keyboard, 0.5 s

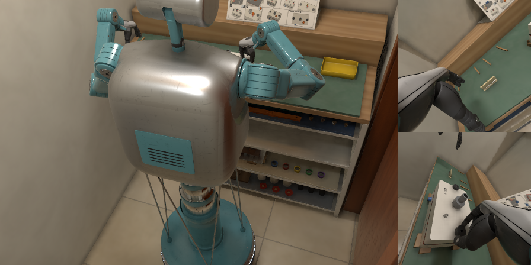R 100 1049 1334, -2 100 0, -57 -1 82, 16, tips 15 25 124, 15 69 125, 6 43 74. L -402 992 1455, 0 100 0, -32 0 -95, 96, tips 15 12 123, 21 -106 124, 4 -106 125. Base. Camera 1984, -8 74 66, 99 10 0

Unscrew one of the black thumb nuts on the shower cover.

R> x16 thumb 1 12 -3 index 1 -13 -3 middle 0 0 -5
